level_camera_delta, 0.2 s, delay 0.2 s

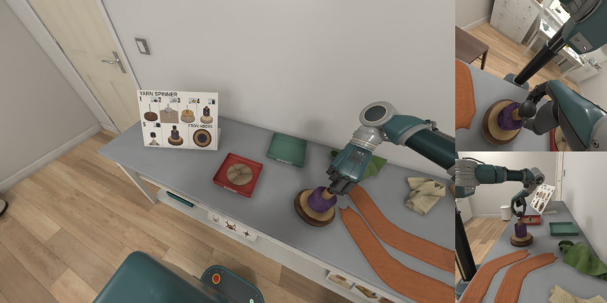R 354 439 245, 0 100 0, -61 0 -79, 30, tips 15 23 124, 24 69 125, 7 67 125, -10 43 56, -22 42 50. Base. Camera 634, 0 75 67, 100 0 0

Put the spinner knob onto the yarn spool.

R496510504497500496485t500512497i499493498m500496498r500500500l500500500 B500500500
